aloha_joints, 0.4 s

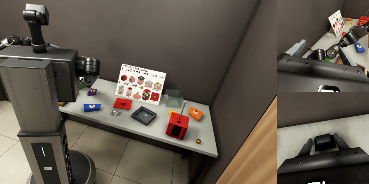R joints 46 -6 -57 54 29 -68 43, 737 -55 28, 71 -23 -67, -31 -95 0, 71. L joints 65 42 -48 113 -50 10 -120, 536 71 342, 18 -93 -31, -95 -8 -31, 110. Torso joints 723. Base. Camera -847 -366 841, 83 -18 -52, -14 -98 13
[1.140, 0.740, -0.835, 1.972, -0.865, 0.175, -2.101, 1.00, 0.807, -0.101, -0.999, 0.949, 0.510, -1.184, 0.758, 0.65, 0.723, 0.000, 0.000, 0.000]

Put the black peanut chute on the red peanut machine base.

[1.140, 0.740, -0.835, 1.972, -0.865, 0.175, -2.101, 1.00, 0.805, -0.101, -0.987, 0.954, 0.504, -1.183, 0.757, 0.28, 0.723, 0.000, 0.000, 0.000]
